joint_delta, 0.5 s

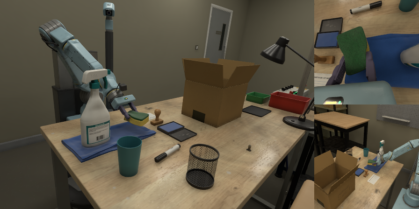R joints 79 32 82 133 57 -20 105, 531 -66 78, 78 12 -62, 15 -99 1, 44. Torso joints 405. Base. Camera 1140 -496 379, -68 66 -31, 68 73 7

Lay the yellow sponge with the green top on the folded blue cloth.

R479602486552447367565498 B500500500
